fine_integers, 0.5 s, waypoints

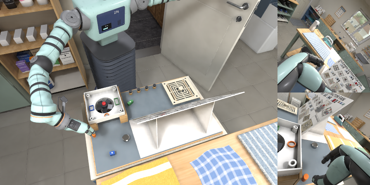R 619 -422 965, -9 20 -98, 86 51 2, 22, tips 12 15 104, 12 63 105, 6 37 62. L 468 415 1278, 31 -95 -10, -86 -32 40, 81, tips 13 10 103, 18 -89 104, 3 -89 105. Base. Camera 984 -410 1630, -49 34 -80, 58 82 -1
61936,-42237,96534,-14567,-25734,-1851,2191,1235,1548,10406,1231,6306,10512,554,3693,6210,46796,41454,127812,16395,-7335,10934,8060,1270,1027,10333,1784,-8899,10428,339,-8948,10526,0,0,0

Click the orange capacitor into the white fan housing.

62143,-42543,93539,-13707,-26511,-1158,2167,1247,1615,10409,1224,6327,10555,554,3707,6173,46742,41456,127833,16386,-7345,10937,8060,1268,1025,10334,1784,-8896,10429,338,-8945,10527,-5,-14,1
